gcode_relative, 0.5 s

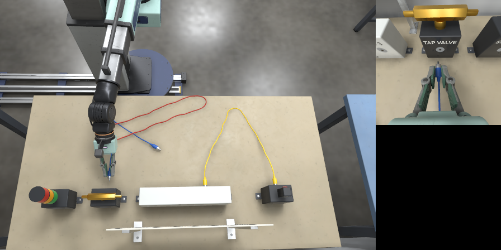R -31 -795 55, 2 -76 -65, -100 -4 1, 13. Camera 189 -983 1073, 7 34 -94, 100 -2 6

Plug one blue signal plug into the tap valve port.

G91 G1 X-1.2 Y-2.3 Z0.2 A-0.1 B0.1 C-0.5 S0.5
